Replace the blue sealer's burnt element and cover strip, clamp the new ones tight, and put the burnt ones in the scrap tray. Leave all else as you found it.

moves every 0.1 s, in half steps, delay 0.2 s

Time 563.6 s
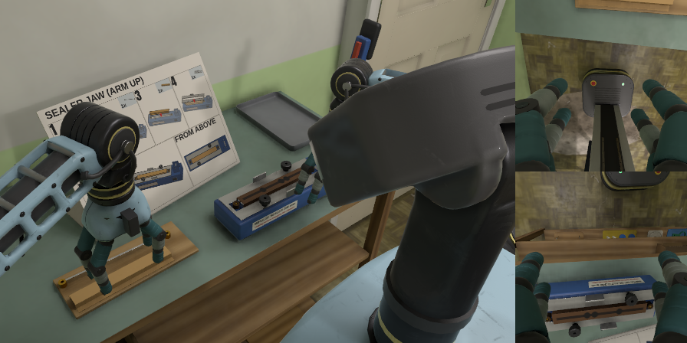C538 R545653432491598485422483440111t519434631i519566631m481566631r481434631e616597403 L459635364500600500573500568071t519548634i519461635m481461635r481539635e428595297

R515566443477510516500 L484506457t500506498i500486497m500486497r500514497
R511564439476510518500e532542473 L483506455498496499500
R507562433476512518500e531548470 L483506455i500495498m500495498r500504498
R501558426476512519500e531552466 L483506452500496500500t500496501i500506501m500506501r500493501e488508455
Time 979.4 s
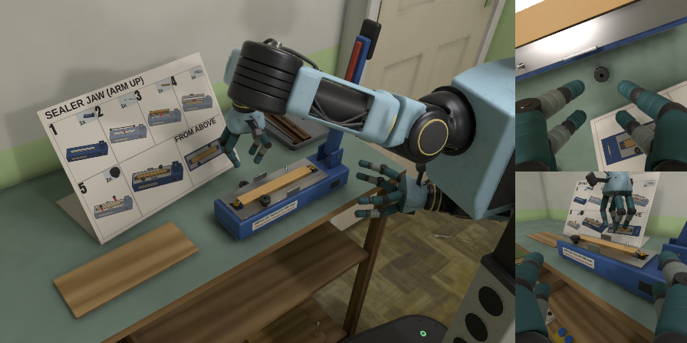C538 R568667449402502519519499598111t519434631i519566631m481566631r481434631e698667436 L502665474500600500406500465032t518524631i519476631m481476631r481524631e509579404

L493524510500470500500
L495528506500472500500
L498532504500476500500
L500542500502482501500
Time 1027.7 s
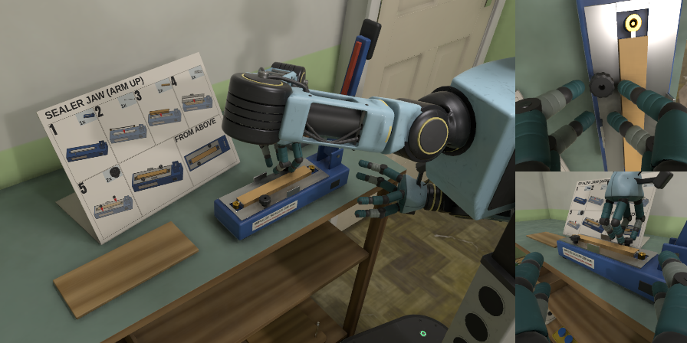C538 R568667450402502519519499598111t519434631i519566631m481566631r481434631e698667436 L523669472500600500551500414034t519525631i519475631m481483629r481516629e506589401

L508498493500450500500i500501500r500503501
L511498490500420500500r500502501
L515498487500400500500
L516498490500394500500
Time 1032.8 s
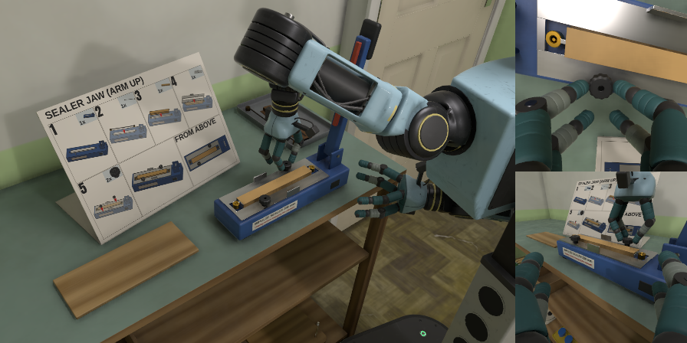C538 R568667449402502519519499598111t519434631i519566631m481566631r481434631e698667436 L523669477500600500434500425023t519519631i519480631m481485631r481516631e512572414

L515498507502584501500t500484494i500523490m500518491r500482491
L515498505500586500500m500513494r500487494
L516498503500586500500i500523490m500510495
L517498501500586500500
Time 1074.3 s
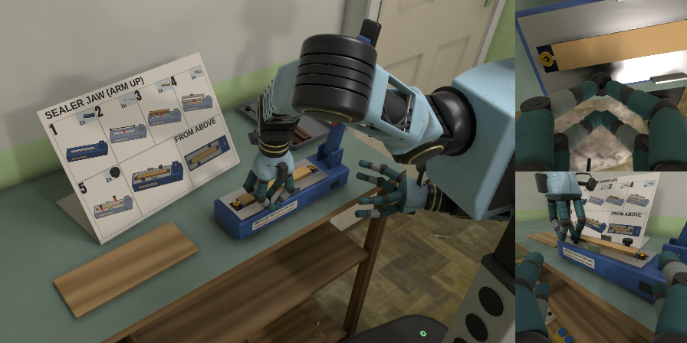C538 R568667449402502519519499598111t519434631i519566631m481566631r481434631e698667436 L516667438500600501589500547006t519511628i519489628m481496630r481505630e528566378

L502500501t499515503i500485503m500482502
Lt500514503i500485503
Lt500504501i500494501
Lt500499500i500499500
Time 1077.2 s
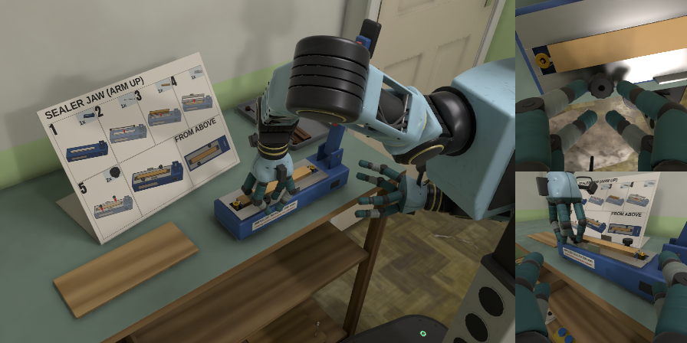C538 R568667449402502519519499598111t519434631i519566631m481566631r481434631e698667436 L516669438501600500590500544028t518523631i519478631m481489631r481512631e527567379

Lm500504500r500496500
Lm500504500r500496500
Lt500499500i500503500m500502500r500498500
Lt500487496i500520493m500517491r500482491
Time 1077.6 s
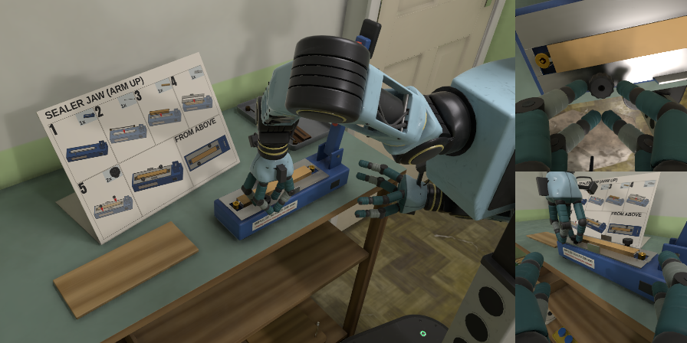C538 R568667449402502519519499598111t519434631i519566631m481566631r481434631e698667436 L516669438501600500590500544028t518523631i519478631m481493631r481508631e527567379

Lt500496500i500504500m500502500r500497500
Lt500497501i500498501
Lt500493498i500514495m500514493r500486493
L503498499t500482492i500530485m500530480r500471480
Lt500474486i500541473m500539468r500462468
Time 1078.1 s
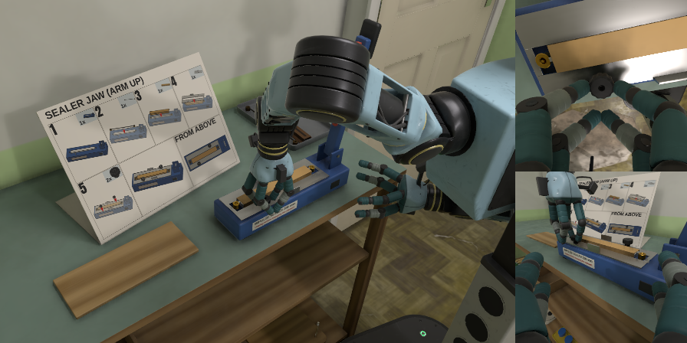C538 R568667449402502519519499598111t519434631i519566631m481566631r481434631e698667436 L516669438501600500590500544022t518519631i519481631m481493632r481507632e527567379

Lt500475487
Lt500475487r500462469
Li500540474
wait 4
L502496501500506500500
L500496500500512500500
L500496500500518500500
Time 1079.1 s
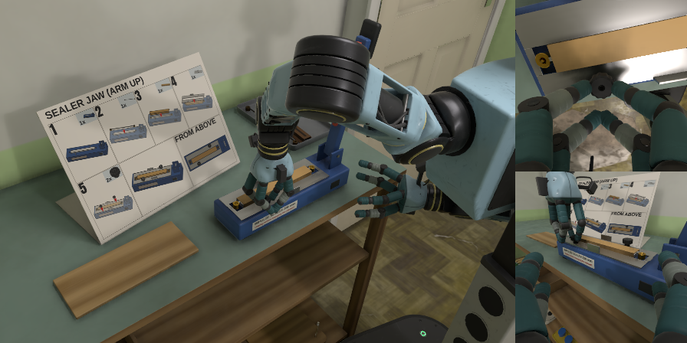C538 R568667449402502519519499598111t519434631i519566631m481566631r481434631e698667436 L516669438501600499590500544017t518517630i519484630m481495631r481505630e527566379

L500496500500520500500
L500496500500520500500
L500496500500518500500
L500496500502518501500
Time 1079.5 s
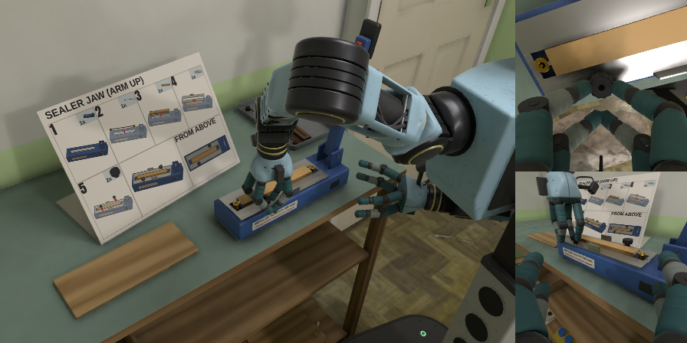C538 R568667449402502519519499598111t519434631i519566631m481566631r481434631e698667436 L515669438501600499593500536017t519517630i519484630m481495631r481505630e527567379

L500496500502520501500
L500496500502516501500
L500496500500512500500
L500496500500510500500
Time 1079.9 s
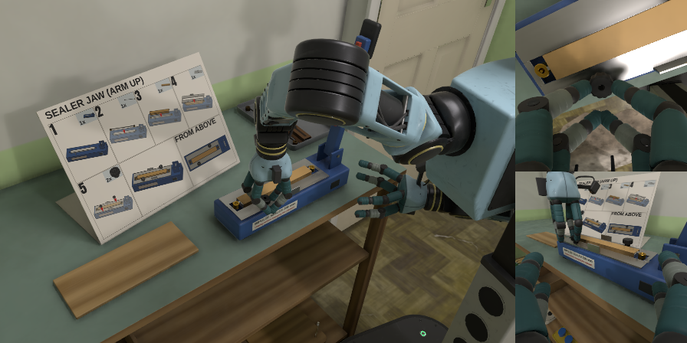C538 R568667449402502519519499598111t519434631i519566631m481566631r481434631e699667436 L515669437500600499597500526018t519517630i519483631m481495631r481505630e527567379

L500496500500510500500
hold
L502498501500508500500
L502498501500508500500
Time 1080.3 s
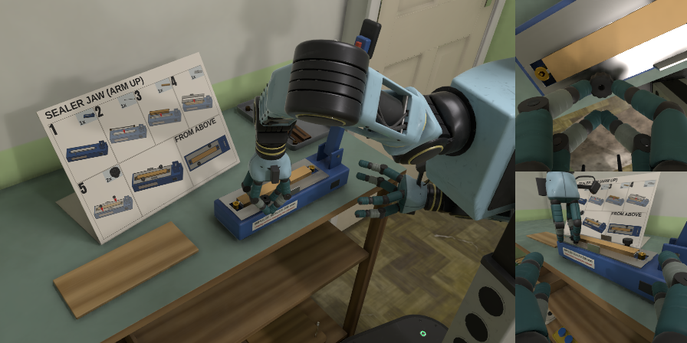C538 R568667449402502519519499598111t519434631i519566631m481566631r481434631e699667436 L515669437501600499598500522018t520517630i519483631m481495631r481505630e527567379

L500498500502510501500
hold
L500496500500508500500
L500496500500508500500i501540473
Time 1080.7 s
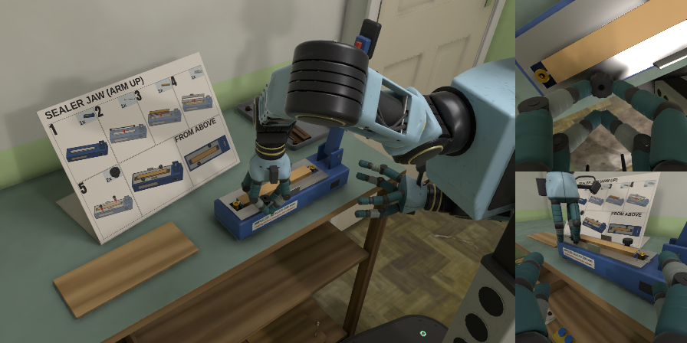C538 R568667449402502519519499598111t519434631i519566631m481566631r481434631e698667436 L514669437500600499598500518018t520517630i519484631m481495631r481505630e527567378

L500496500500508500500
L500496500500510500500i501540473
Li501540473
L502498501500508500500i501540473
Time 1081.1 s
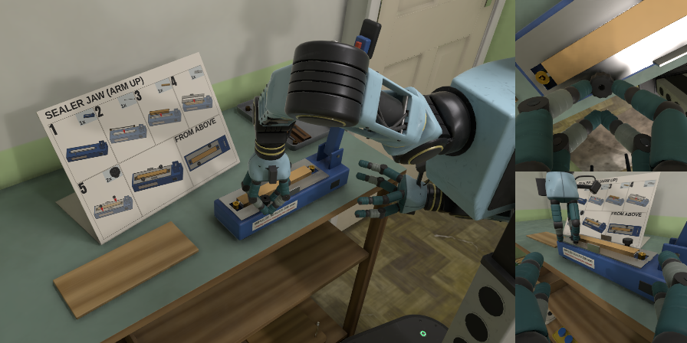C538 R568667449402502519519499598111t519434631i519566631m481566631r481434631e698667436 L514669437500600499599500515018t520517630i519484631m481495631r481505630e527568378

L502498501502508501500i502540473
L500498500502510501500i502540473
L500496500502510501500i502540473
L500496500500512500500i502540473
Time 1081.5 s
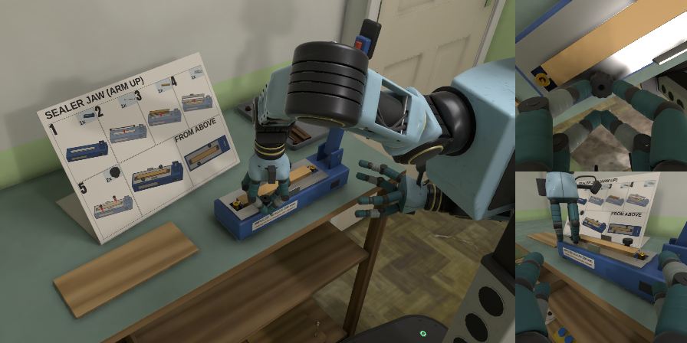C538 R568667449402502519519499598111t519434631i519566631m481566631r481434631e698667436 L514669437500600499599500511018t520517630i519484631m481495631r481505630e527568378

L500496500500514500500i502540473
L500496500500512500500i502540473
Li502540473
Li502540473
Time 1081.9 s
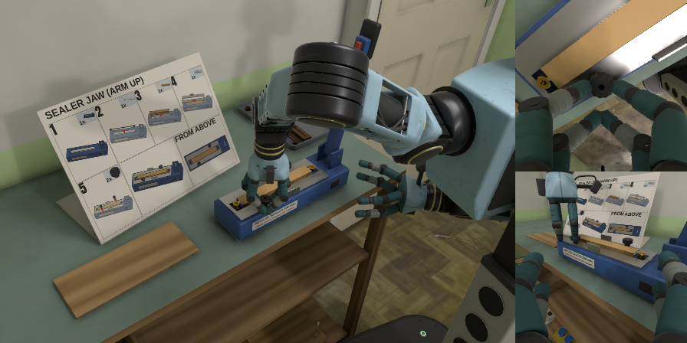C538 R568667449402502519519499598111t519434631i519566631m481566631r481434631e698667436 L514669437500600499600500505018t520517630i519484631m481495631r481505630e527568378

Li502540473
Li502540473
Li503540473
L502496501500506500500i503540473
L502496501500512500500i503540473
L500496500500516500500i503540473
L502496501502516501500i503540473
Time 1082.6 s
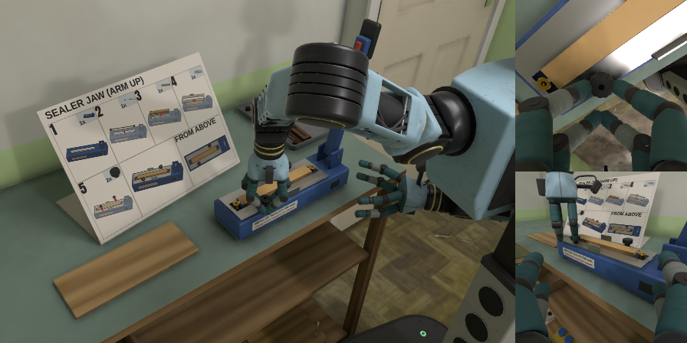C538 R568667449402502519519499598111t519434631i519566631m481566631r481434631e698667436 L514669437500600499600500503018t520517630i519484631m481495631r481505630e527568378

L502498501502518501500i503540473
L500498500501518498500i503540473
L500498500501518498500i503540473
L500498500500518500500i503540473
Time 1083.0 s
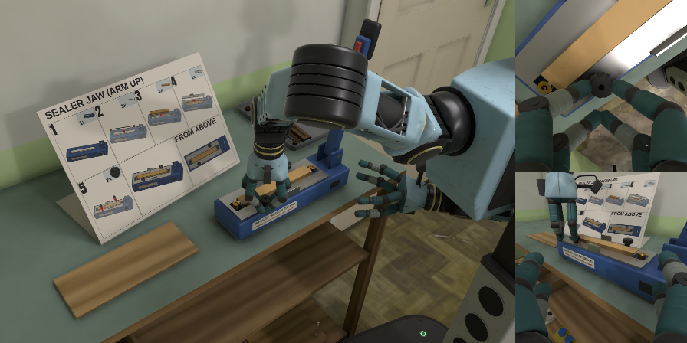C538 R568667449402502519519499598111t519434631i519566631m481566631r481434631e698667436 L513669437500600499600500495018t520517630i519483631m481495631r481505630e527568378

L502498501500516500500i503540473
Li503540473
Li504540472
L503498499500498500500i504540472
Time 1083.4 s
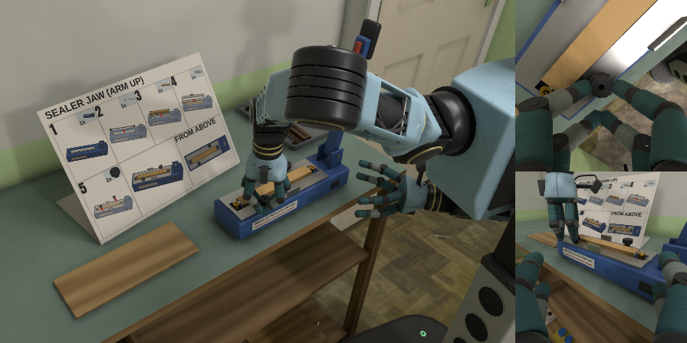C538 R568667449402502519519499598111t519434631i519566631m481566631r481434631e698667436 L513669437500600499599500486018t520517630i519483631m481495631r481505630e526569378

Li504540472
Lt498475487i504540472
Li504540472
Li504540472
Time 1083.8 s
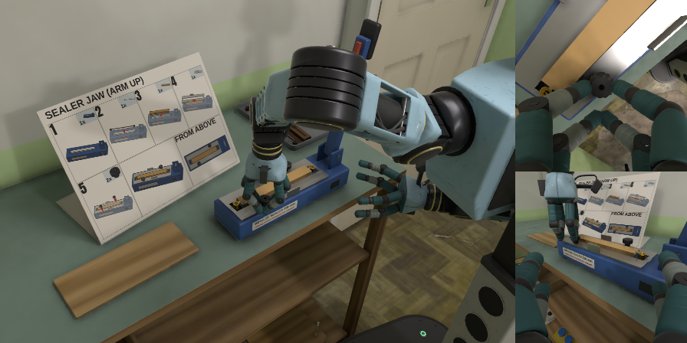C538 R568667449402502519519499598111t519434631i519566631m481566631r481434631e698667436 L513669437500600499599500487018t520517630i519484631m481495631r481505630e526569378

L502498501500506500500i504540472
L500498500500512500500i504540472
L500498500500518500500i504540472
L500498500500520500500i504540472
L500498500500520500500i504540472
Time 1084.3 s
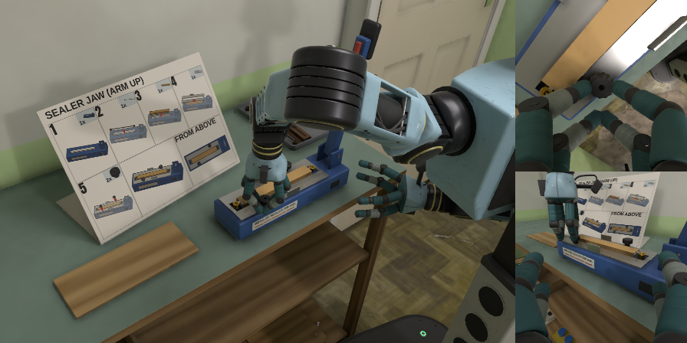C538 R568667449402502519519499598111t519434631i519566631m481566631r481434631e698667436 L513669437500600499599500486018t519517630i519484631m481495631r481505630e526569378

L499498502500522500500i504540472
L499498502500522500500i505540472
L500498504502522501500t500476488i505540472
L502498505500520500500i504539473
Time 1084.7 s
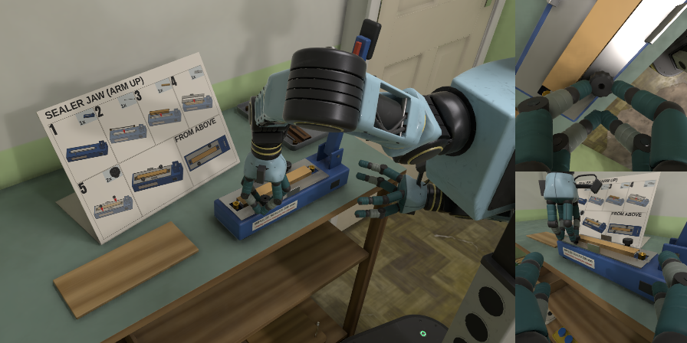C538 R568667449402502519519499598111t519434631i519566631m481566631r481434631e698667436 L512669437500600498597500475016t518517629i519484630m481495631r481505630e526569378

L503498508500520500500i504539473
L503498508501520498500i504539473
L503498508501520498500i504539473
L503498508501516498500t500477489i504539473
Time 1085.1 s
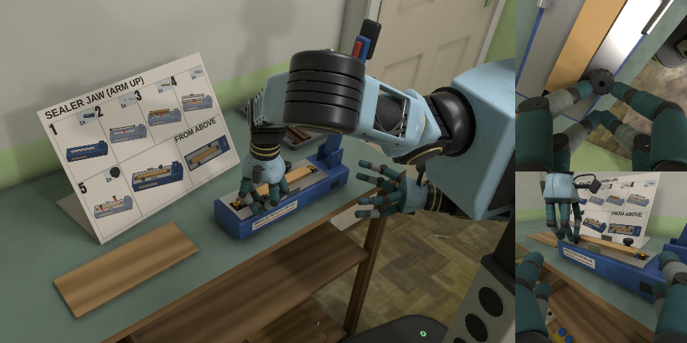C538 R568667449402502519519499598111t519434631i519566631m481566631r481434631e699667436 L511669437500600498593500464015t518516629i519485630m481495631r481505630e526570377

L505498509500512500500i504539473
L506498507502506501500i504539473
Li504539473
Li504539473
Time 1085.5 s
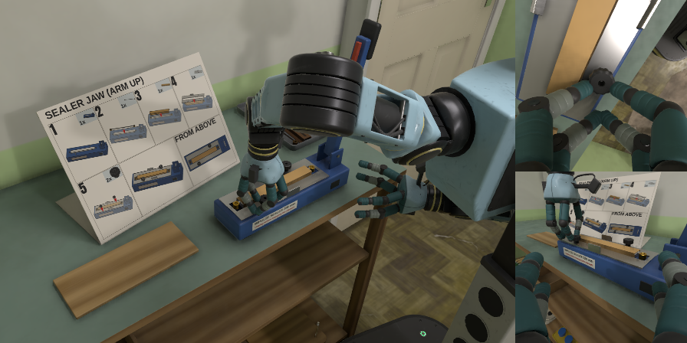C538 R568667449402502519519499598111t519434631i519566631m481566631r481434631e699667436 L511669437500600498590499456015t518516629i519485630m481495631r481505630e526570377

Li504539473
Li504539473
Li504539473
Li504539473
Li504539473
Li504539473
Li504539473
Lt500483493i502531482m500531479r500470479
L507496508t500494498i501512495m500512494r500489494
Lt500501500i500499500m500499500r500501500
L507494508t500503500i500497500m500497500r500503500
L506492507t500501500i500501500m500499500r500500499
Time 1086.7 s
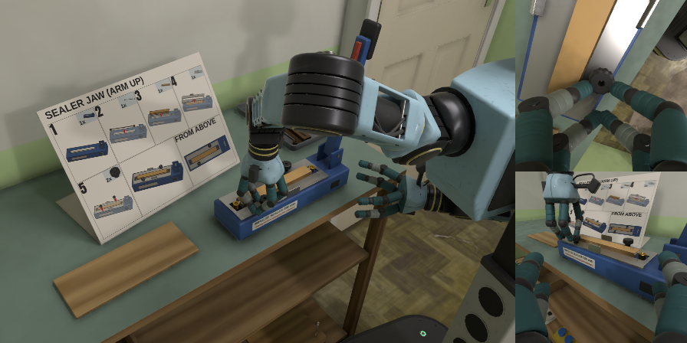C538 R568667449402502519519499598111t519434631i519566631m481566631r481434631e699667436 L511669437500600499590500456016t518516629i519484630m481495631r481505631e526570377

L505488504t500502499i500500499m500498499r500501499
L502484501t500508501i500495500m500488500r500512500
L503480499t500510502i500493500m500484500r500516501
L503474499t500505501i500494500
